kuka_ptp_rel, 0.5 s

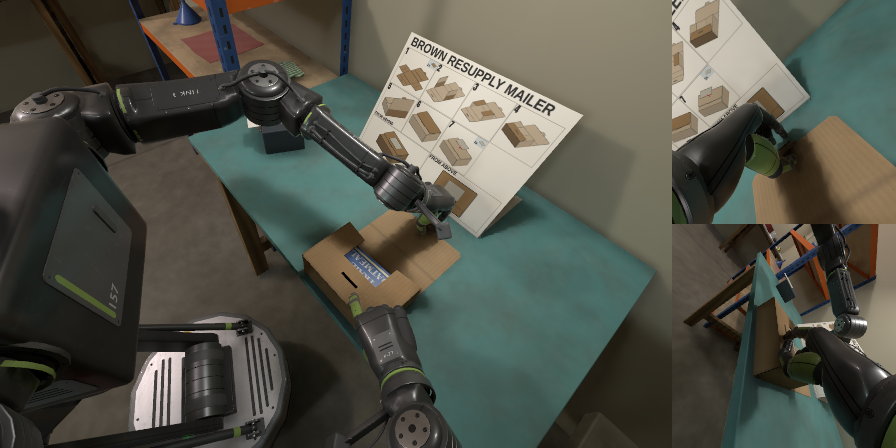R joints 70 61 -79 104 130 -44 -86, 457 -140 49, 31 37 -88, -17 93 34, 0, tips 33 78 94, 29 110 121, 6 40 64, -10 38 59, -22 38 54. L joints 91 10 -107 65 52 -66 87, 667 55 21, 13 3 -99, -95 -28 -13, 17, tips 14 -24 124, 15 -69 125, 6 -43 75, -9 -40 66, -21 -39 59. Torso joints 354. Base. Camera 327 -287 591, 18 57 -80, 96 -27 3

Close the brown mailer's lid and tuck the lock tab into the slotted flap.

L: GRIP(5.0)
L: SET_thumb({thumb_x -0.5, thumb_y -3.8, thumb_z 0.1})
L: SET_index({index_x 0.2, index_y 7.5, index_z 0.1})
